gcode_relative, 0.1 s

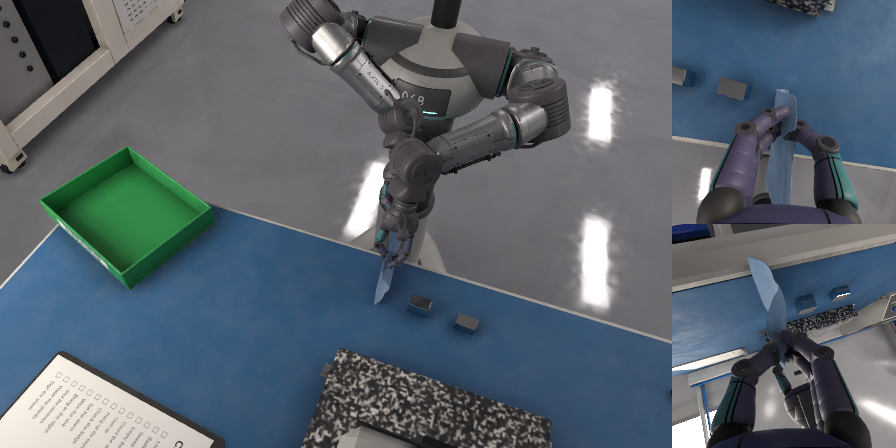R 373 31 955, 74 25 -62, -12 96 25, 0, tips 0 -2 96, 8 1 97, -8 1 97. L 469 44 955, 40 -1 -92, 12 -99 6, 0, tips 0 4 96, 8 -1 97, -8 0 97. Camera 935 100 1622, -59 -19 -78, -34 94 2

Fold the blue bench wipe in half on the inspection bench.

T1 G91 G1 X0.4 Y-8.2 Z6.6
T2 G91 G1 X0.6 Y-7.8 Z6.9
